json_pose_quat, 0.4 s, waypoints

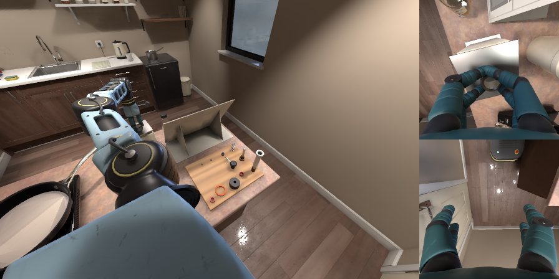R 485 -239 1285, 0 0 -100, 0 100 0, 112, tips 19 -66 131, 19 66 131, -19 66 131, -19 -66 131. L 80 783 1087, -2 -6 -100, -10 -99 7, 0, tips 21 -1 124, 19 -7 128, -19 -12 129, -19 20 133. Base. Head 58 45. Camera 95 72 1578, 38 60 -71, 85 -53 0
{"right": {"position": [0.485, -0.239, 1.285], "rotation": [0.001, -0.001, -1.000, 0.000], "gripper": 0.112, "thumb": [0.019, -0.066, 0.131], "index": [0.019, 0.066, 0.131], "middle": [-0.019, 0.066, 0.131], "ring": [-0.019, -0.066, 0.131]}, "left": {"position": [0.080, 0.783, 1.087], "rotation": [0.033, 0.998, -0.051, -0.009], "gripper": 0.000, "thumb": [0.021, -0.001, 0.124], "index": [0.019, -0.007, 0.128], "middle": [-0.019, -0.012, 0.129], "ring": [-0.019, 0.020, 0.133]}, "base": [0.000, 0.000, 0.000], "head": [1.011, 0.784]}

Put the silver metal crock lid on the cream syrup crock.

{"left": {"position": [0.082, 0.783, 1.082], "rotation": [0.047, 0.998, -0.046, -0.016], "thumb": [0.019, -0.008, 0.119], "index": [0.019, 0.022, 0.108], "middle": [-0.019, 0.019, 0.109], "ring": [-0.019, -0.024, 0.105]}, "head": [1.009, 0.784]}
